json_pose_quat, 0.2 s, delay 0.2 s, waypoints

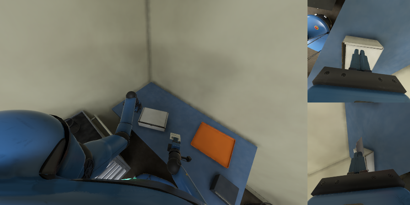R 424 -38 178, 85 4 -53, -52 -3 -85, 0. L 583 311 149, 10 -11 -99, 99 4 9, 5. Base. Camera 103 23 934, 61 19 -77, 30 -95 0
{"right": {"position": [0.424, -0.038, 0.178], "rotation": [0.352, -0.633, 0.602, -0.336], "gripper": 0.000}, "left": {"position": [0.583, 0.311, 0.149], "rotation": [0.074, 0.691, 0.719, -0.007], "gripper": 0.005}, "base": [0.000, 0.000, 0.000]}

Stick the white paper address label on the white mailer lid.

{"right": {"position": [0.457, 0.001, 0.178], "rotation": [0.359, -0.623, 0.602, -0.347]}, "left": {"position": [0.618, 0.322, 0.148], "rotation": [0.069, 0.696, 0.715, 0.007], "gripper": 0.007}}
